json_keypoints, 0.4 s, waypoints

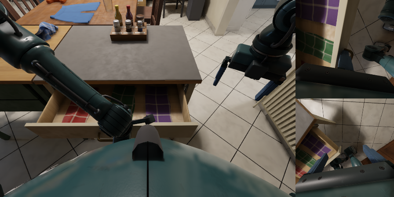R 380 -269 871, 0 0 -100, -50 -87 0, 110. L 318 76 695, 29 0 -96, -96 0 -29, 0. Base. Head 0 52. Camera 104 0 1173, 62 0 -79, 0 -100 0
{"right": {"points": [379.5, -269.2, 990.6, 411.9, -213.0, 870.6, 347.4, -325.4, 870.5]}, "left": {"points": [283.1, 76.0, 810.1, 308.0, 76.0, 692.2, 327.1, 76.0, 698.0]}, "base": [0.0, 0.0, 0.000], "head": [0.000, 0.908]}

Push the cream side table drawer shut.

{"right": {"points": [379.7, -269.2, 991.0, 412.2, -212.9, 871.1, 347.7, -325.3, 870.9]}, "left": {"points": [312.1, 74.6, 806.6, 350.0, 74.8, 692.3, 368.4, 74.8, 700.1]}, "base": [0.0, 0.1, 0.000], "head": [0.001, 0.908]}
